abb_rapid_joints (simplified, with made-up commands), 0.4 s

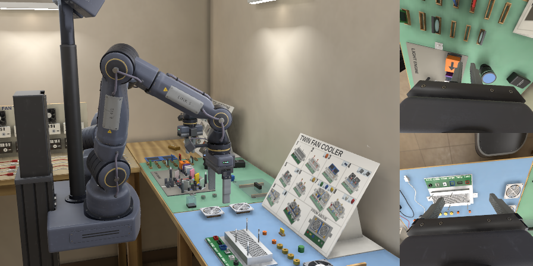R joints -13 6 -35 109 -18 60 -13, 360 -369 161, 0 0 -100, 0 100 0, 110. L joints 34 34 22 82 -35 65 -82, 502 396 88, 0 -1 -100, 99 15 0, 18. Torso joints 471. Base. Camera -68 -1518 605, 30 93 -21, 95 -31 0
T_ROB_R: MoveAbsJ [-13.5,6.0,-34.6,108.6,-17.7,60.4,-12.9], v10, fine, tool0;
T_ROB_R: g_MoveTo 110.0;
T_ROB_L: MoveAbsJ [33.7,34.4,22.3,82.0,-35.1,64.7,-82.1], v10, fine, tool0;
T_ROB_L: g_MoveTo 17.7;
Set_torso [470.9];
Set_base [0.0,0.0,0.0];

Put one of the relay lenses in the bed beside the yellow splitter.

T_ROB_R: MoveAbsJ [-13.5,6.0,-34.6,108.5,-17.7,60.5,-12.8], v10, fine, tool0;
T_ROB_L: MoveAbsJ [38.7,42.0,23.6,67.9,-36.5,68.5,-99.6], v200, fine, tool0;
Set_base [0.1,0.1,0.0];
